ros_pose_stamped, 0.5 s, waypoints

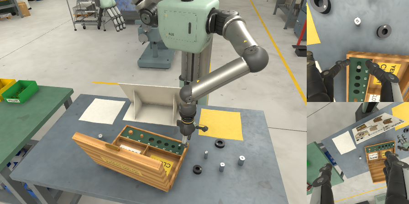R 417 -251 608, 0 0 -100, 0 100 0, 126, tips 0 -75 145, 23 74 147, 0 74 147, -23 74 147. L 498 238 100, -4 1 -100, 99 14 -4, 36, tips 0 27 145, 23 -103 129, 0 -26 146, -23 -100 131. Base. Camera 1169 538 919, -64 -47 -61, -55 83 -7
right_pose: {position: {x: 0.4166, y: -0.2506, z: 0.6080}, orientation: {x: 0.000, y: -1.000, z: -0.001, w: 0.001}}
right_gripper: {position: 0.1261}
right_thumb: {thumb_x: 0.0000, thumb_y: -0.0753, thumb_z: 0.1451}
right_index: {index_x: 0.0230, index_y: 0.0736, index_z: 0.1467}
right_middle: {middle_x: 0.0000, middle_y: 0.0736, middle_z: 0.1467}
right_ring: {ring_x: -0.0230, ring_y: 0.0736, ring_z: 0.1467}
left_pose: {position: {x: 0.4980, y: 0.2382, z: 0.1001}, orientation: {x: -0.655, y: -0.755, z: 0.010, w: 0.016}}
left_gripper: {position: 0.0355}
left_thumb: {thumb_x: 0.0000, thumb_y: 0.0274, thumb_z: 0.1450}
left_index: {index_x: 0.0230, index_y: -0.1028, index_z: 0.1290}
left_middle: {middle_x: 0.0000, middle_y: -0.0258, middle_z: 0.1465}
left_ring: {ring_x: -0.0230, ring_y: -0.1004, ring_z: 0.1312}
base: {forward: 0.0000, left: 0.0000, turn_left: 0.000}

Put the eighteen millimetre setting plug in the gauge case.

right_pose: {position: {x: 0.4164, y: -0.2487, z: 0.6084}, orientation: {x: 0.000, y: -1.000, z: 0.000, w: 0.001}}
left_pose: {position: {x: 0.4729, y: 0.3319, z: 0.0935}, orientation: {x: -0.655, y: -0.755, z: 0.003, w: 0.003}}
left_gripper: {position: 0.0420}
left_thumb: {thumb_x: 0.0000, thumb_y: 0.0306, thumb_z: 0.1450}
left_index: {index_x: 0.0230, index_y: -0.1027, index_z: 0.1291}
left_middle: {middle_x: 0.0000, middle_y: -0.0291, middle_z: 0.1465}
left_ring: {ring_x: -0.0230, ring_y: -0.1038, ring_z: 0.1278}
base: {forward: 0.0001, left: -0.0001, turn_left: 0.000}
